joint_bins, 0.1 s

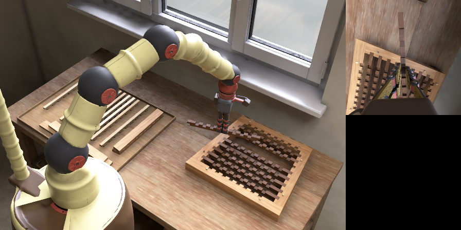R joints 15 36 30 70 0 44 -123, 684 -178 116, 0 0 -100, 95 30 0, 13. Torso joints 259. Base. Camera -485 -761 1388, 59 43 -68, 58 -81 0

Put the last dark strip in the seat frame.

133 134 125 121 127 132 132 17 128 128 128 128
